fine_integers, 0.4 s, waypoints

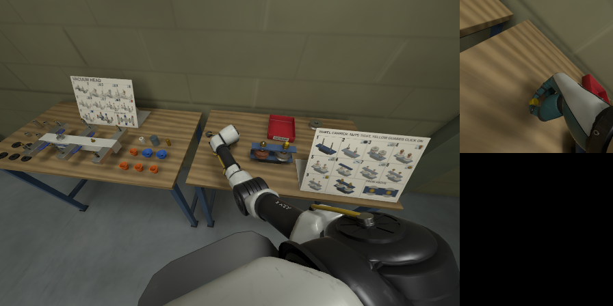R 635 -259 15, 0 0 -100, 88 -48 0, 4, tips 15 33 124, 16 60 125, 7 45 64, -10 42 57, -21 41 52. Base. Head -22 50. Camera 65 -32 692, 59 -24 -77, -37 -93 0
63505,-25880,1493,26996,16041,-17,436,1476,3283,12421,1560,5973,12526,671,4465,6412,-972,4208,5746,-2143,4119,5211,0,0,0,-3841,8719

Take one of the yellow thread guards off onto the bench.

63456,-25800,1495,26994,16039,-9,600,1480,3091,12421,1555,6148,12538,669,4510,6371,-951,4192,5683,-2182,4162,5265,3,0,2,-3839,8719
